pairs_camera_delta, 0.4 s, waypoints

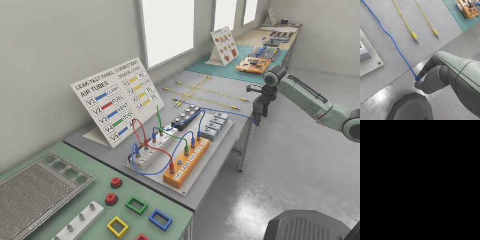R 386 10 996, -2 97 24, 16 -23 96, 0, tips 19 45 148, 22 71 150, 8 53 76, -13 51 67. Base. Camera 1410, -2 -84 -55

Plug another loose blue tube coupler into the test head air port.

position x=+5 y=-32 z=-28 rotation rx=+5.0 ry=-16.6 rz=+2.6 thumb thumb_x=+4 thumb_y=+25 thumb_z=-11 index index_x=+5 index_y=-26 index_z=-11 middle middle_x=+0 middle_y=+0 middle_z=+0 ring ring_x=+0 ring_y=+0 ring_z=+1 | base forward=+0 left=+0 turn_left=+0.0
